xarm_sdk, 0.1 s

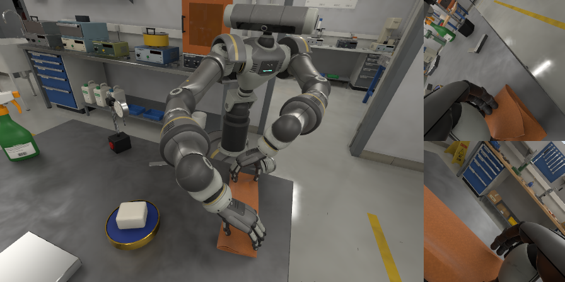R 736 -404 22, 11 6 -99, 57 82 11, 49, tips 13 9 105, 18 70 105, 4 70 105, -11 70 102, -23 72 92. L 573 -290 22, 16 -1 -99, 57 82 9, 48, tips 12 -9 105, 18 -70 105, 3 -69 105, -10 -70 102, -23 -72 92. Camera 953 -603 453, -76 37 -53, 40 91 6
right.set_servo_cartesian([736.1, -403.7, 22.5, 173.8, 3.1, 144.8])
right.set_gripper_position(512)
right.move_thumb(12.5, 8.7, 104.6)
right.move_index(17.7, 69.8, 104.8)
right.move_middle(3.7, 69.8, 104.9)
right.move_ring(-10.6, 70.0, 101.8)
right.move_little(-23.4, 71.5, 91.8)
left.set_servo_cartesian([572.5, -289.5, 22.2, 174.9, 7.9, 144.5])
left.set_gripper_position(508)
left.move_thumb(12.3, -8.8, 104.5)
left.move_index(17.7, -69.7, 105.0)
left.move_middle(3.2, -69.4, 105.5)
left.move_ring(-10.3, -69.6, 102.2)
left.move_little(-23.0, -71.9, 92.0)

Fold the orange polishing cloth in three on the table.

right.set_servo_cartesian([736.1, -404.0, 21.8, 173.7, 3.2, 144.6])
right.set_gripper_position(509)
right.move_thumb(12.5, 9.7, 104.5)
right.move_index(17.9, 69.5, 105.3)
right.move_middle(3.8, 69.3, 105.0)
right.move_ring(-10.5, 70.1, 101.8)
right.move_little(-24.0, 71.0, 92.3)
left.set_servo_cartesian([572.4, -289.9, 22.0, 174.9, 7.9, 144.5])
left.set_gripper_position(512)
left.move_thumb(12.2, -8.7, 104.4)
left.move_index(17.7, -69.9, 105.0)
left.move_middle(3.2, -69.6, 104.5)
left.move_ring(-11.1, -69.9, 102.7)
left.move_little(-23.7, -71.4, 92.2)
